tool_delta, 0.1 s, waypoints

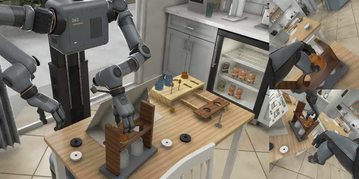R -296 646 829, 0 100 0, 98 0 -18, 41, tips 17 18 124, 26 75 125, 6 76 125, -15 76 121. L -28 704 885, 0 100 0, -59 0 81, 40, tips 17 -21 123, 26 -78 124, 6 -78 125, -13 -42 57. Base. Camera 937, 2 51 86, 100 -3 0

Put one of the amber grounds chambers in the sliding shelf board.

R500499500500500501501t500500500i500500500r500500500 L500500506500500500486t501488498i499506499m500507498r500500500 B500500500
